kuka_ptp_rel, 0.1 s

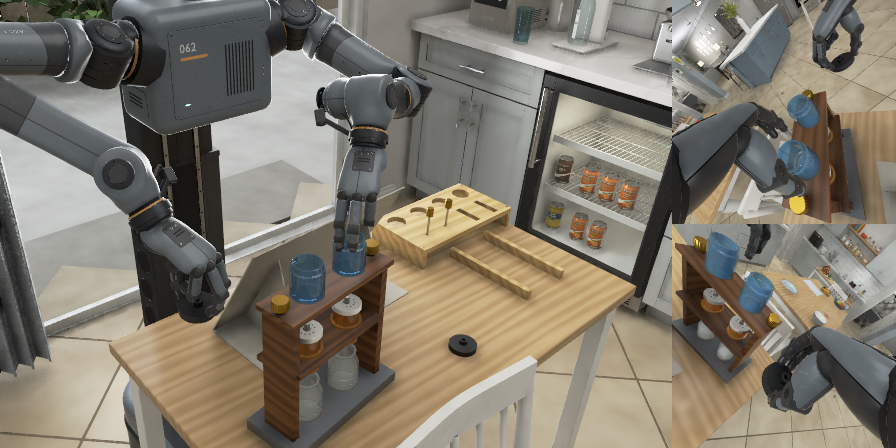R joints 61 104 -84 132 60 -30 41, 510 -296 309, 0 0 -100, 93 36 0, 42, tips 17 16 124, 26 73 125, 6 76 126, -14 43 56. L joints 54 38 -49 111 55 -72 23, 562 -33 361, 0 0 -100, -65 76 0, 79, tips 17 1 124, 28 -94 125, 6 -94 124, -13 -40 66. Torso joints 738. Base. Camera 1259 -703 937, -64 58 -51, 66 75 3

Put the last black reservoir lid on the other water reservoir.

R: GRIP(27.6)
L: PTP_REL {A1 -0.28, A2 1.61, A3 1.52, A4 0.00, A5 2.13, A6 -0.04, A7 -2.21}
L: GRIP(79.0)
